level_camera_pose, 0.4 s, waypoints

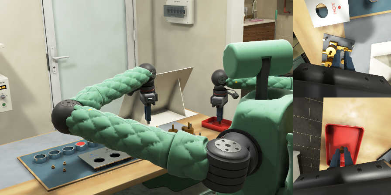R 346 688 1872, 0 100 -1, -47 0 -88, 13. L -13 606 1689, 0 100 0, -23 0 97, 13. Camera 737, -1 29 96, 100 3 0
R587672718500600499453500412013 L497652672500600500477500597013

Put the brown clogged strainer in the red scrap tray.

R587675718500600500452500412010 L503658679500600500477500597010
